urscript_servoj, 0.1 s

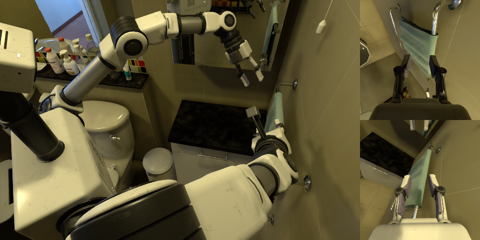R joints 165 24 119 86 -26 10, 589 -223 1385, 68 58 -45, 72 -41 56, 39. L joints 132 -13 52 46 -63 31, 725 -14 1364, 23 -58 -79, 50 -62 60, 42. Torso joints 833. Camera 210 -459 1866, 29 61 -73, 86 -50 -8
servoj([2.8832, 0.4121, 2.0821, 1.4953, -0.4478, 0.1802]) # right
rq_move(152) # right
servoj([2.3063, -0.2310, 0.9140, 0.8047, -1.1004, 0.5404]) # left
rq_move(144) # left
set_torso([0.833])

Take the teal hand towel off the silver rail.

servoj([2.8822, 0.4252, 2.1469, 1.8032, -0.4210, -0.0873]) # right
servoj([2.2729, -0.2576, 0.8773, 0.8430, -1.0646, 0.5704]) # left
